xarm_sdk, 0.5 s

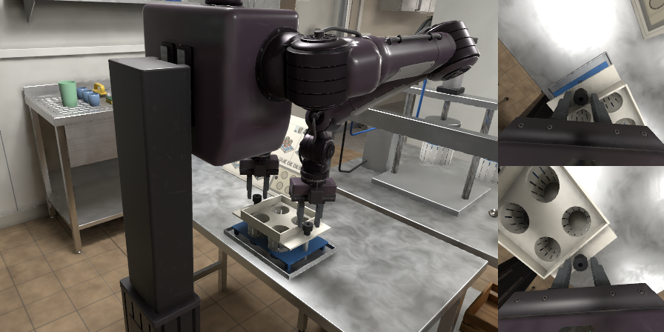R 288 -72 980, 0 0 -100, 81 -59 0, 35. L 285 128 979, 0 0 -100, 81 -59 0, 35. Base. Camera -412 -619 1501, 61 69 -39, 76 -65 4
right.set_servo_cartesian([287.8, -72.5, 980.0, -180.0, -0.1, 53.8])
right.set_gripper_position(267)
left.set_servo_cartesian([285.1, 128.1, 979.4, 179.9, 0.2, 53.8])
left.set_gripper_position(273)
base.move(0.0, 0.0, 0.0)

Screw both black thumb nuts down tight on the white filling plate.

right.set_servo_cartesian([288.1, -72.5, 980.0, -180.0, -0.1, 116.4])
left.set_servo_cartesian([285.7, 127.4, 980.4, 180.0, -0.1, 116.5])
base.move(0.2, 0.0, 0.0)
